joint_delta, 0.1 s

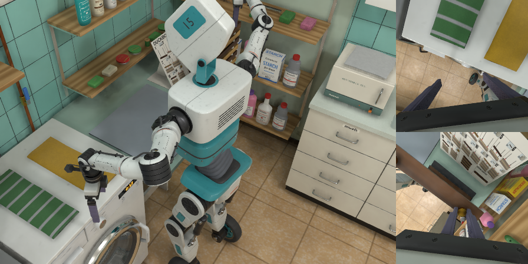R joints 126 71 -102 49 -96 114 -63, 390 -661 1138, 0 0 -100, 62 -79 0, 26. L joints 55 136 -78 130 101 -65 35, 150 517 947, 0 0 -100, 64 -77 -1, 128. Torso joints 385. Base. Camera -671 1008 2254, 43 -57 -71, -77 -64 5

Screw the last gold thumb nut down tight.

R494501507500498500775496 L499498497500498503501500 T501 B500500500
